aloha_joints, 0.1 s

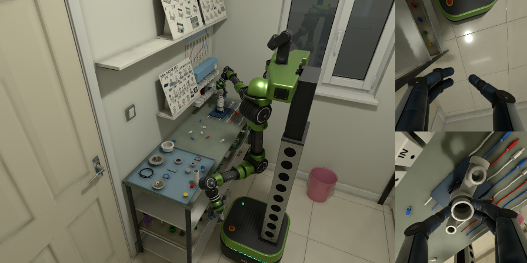R joints 43 47 57 39 -104 95, 588 -613 939, -2 -3 -100, -62 -78 3, 32, tips 0 -24 145, 12 25 146, -12 26 146. L joints 58 -17 114 -40 -103 -86, 160 477 765, 0 0 -100, -94 35 0, 26, tips 0 22 146, 12 -21 146, -12 -21 146. Torso joints 607. Base. Camera -167 1356 1980, 37 -74 -56, -89 -45 0
[1.011, -0.289, 1.996, -0.706, -1.804, -1.502, 0.21, 0.000, 0.022, 0.146, 0.012, -0.021, 0.146, -0.012, -0.021, 0.146, 0.756, 0.818, 0.996, 0.685, -1.808, 1.656, 0.26, 0.000, -0.024, 0.145, 0.012, 0.025, 0.146, -0.012, 0.026, 0.146, 0.607, 0.000, 0.000, 0.000]

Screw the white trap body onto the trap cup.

[1.012, -0.289, 1.995, -0.706, -1.804, -1.502, 0.21, 0.000, 0.022, 0.146, 0.012, -0.021, 0.146, -0.012, -0.021, 0.146, 0.756, 0.813, 0.990, 0.683, -1.800, 1.649, 0.14, 0.000, 0.002, 0.134, 0.012, 0.002, 0.138, -0.012, 0.002, 0.138, 0.607, 0.000, 0.000, 0.000]
